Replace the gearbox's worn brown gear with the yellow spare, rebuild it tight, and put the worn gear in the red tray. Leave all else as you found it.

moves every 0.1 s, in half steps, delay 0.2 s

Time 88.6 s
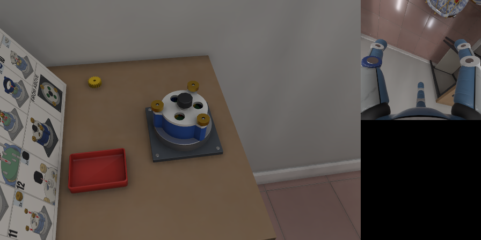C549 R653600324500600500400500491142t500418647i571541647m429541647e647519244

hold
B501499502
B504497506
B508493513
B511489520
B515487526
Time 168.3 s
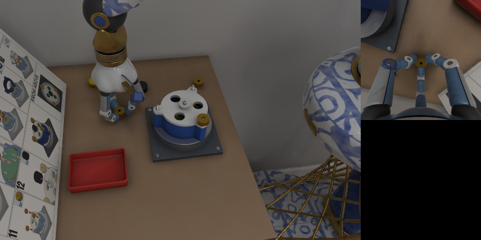C549 R470641375501600500400500491020t500482646i516509646m484509646e532525370

Rt500498500i501501500m499501500
Rt500498500i501501500m498501500
Rt500495500i504503500m495503500
Rt500495500i504502500
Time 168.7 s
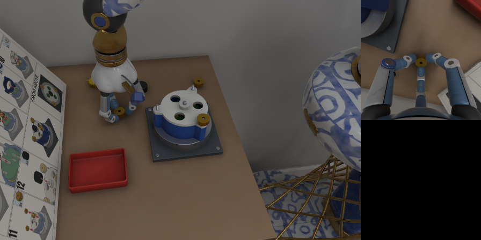C549 R470642375500600500400500490024t500480647i518510647m483510647e532525370

hold
Ri502501500
Rt500499500m499500500
hold
hold
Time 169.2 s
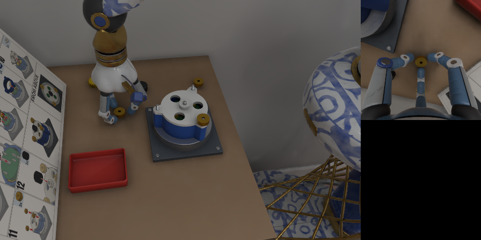C549 R470642375500600500400500490034t500475647i522513647m478513647e532525370

R500476500500508500500
R502450500500524500500
R504432499500560500500
R510424496500594500500
R522426488500608500500e534452453
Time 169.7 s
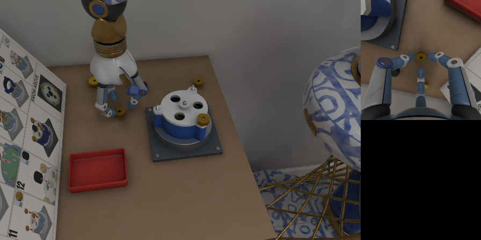C549 R471634375500600500400500505036t500474647i522513647m478513647e534521369

R535434482500610500500e540450448
R548446475500612500500
R558458474498612498500
R566468470498612498500
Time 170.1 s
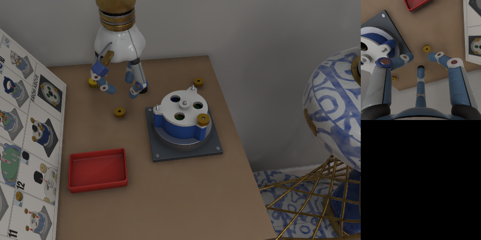C549 R475620373500600500428500570036t500474647i522513647m478513647e541510360

R569478467500610498500
R571486465500610498500
R573492465500610498500
R573500465499612496500
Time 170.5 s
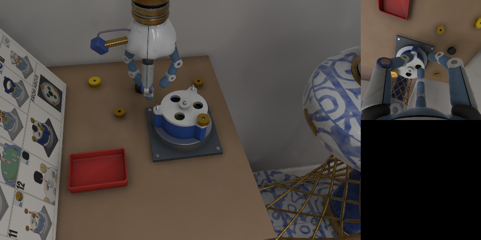C549 R491612365499600499517501599036t500474647i522513647m478513647e553500350

R571506465499610496500
R569514467500608498500
R564520471500604498500
R541530481499586496500
